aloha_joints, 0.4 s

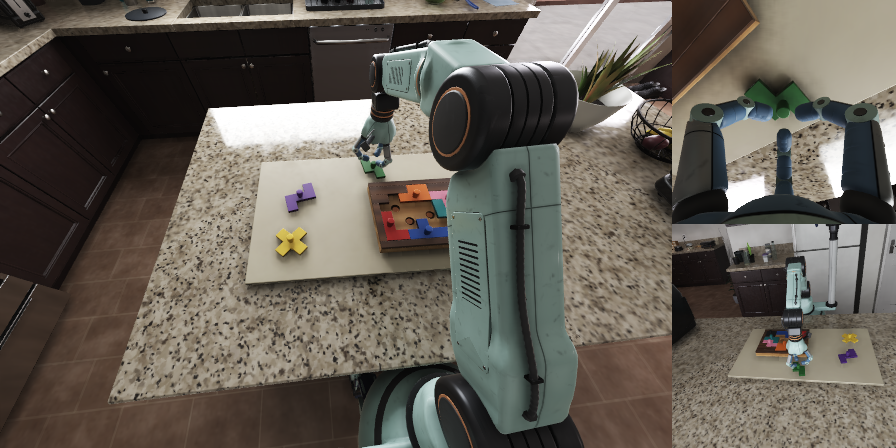R joints -2 35 69 -1 67 -22, 588 21 53, 0 0 -100, 91 41 0, 28, tips 0 -22 132, 19 11 133, -19 11 132. Torso joints 235. Base. Camera 44 202 554, 54 -6 -84, -11 -99 0
[-0.038, 0.606, 1.200, -0.012, 1.165, -0.376, 0.20, 0.000, -0.022, 0.132, 0.019, 0.011, 0.133, -0.019, 0.011, 0.132, 0.235, 0.000, 0.000, 0.000]

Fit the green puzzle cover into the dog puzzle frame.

[-0.038, 0.629, 1.231, -0.012, 1.111, -0.375, 0.20, 0.000, -0.023, 0.133, 0.019, 0.011, 0.133, -0.019, 0.011, 0.131, 0.235, 0.000, 0.000, 0.000]
